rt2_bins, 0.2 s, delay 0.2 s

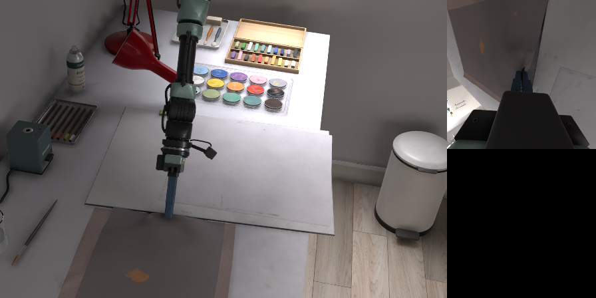R 256 50 23, 38 44 -81, -53 -62 -58, 2. Camera 860 1009 1044, -50 -64 -59, -82 57 8

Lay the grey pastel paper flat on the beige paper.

0 128 128 128 129 128 128 186
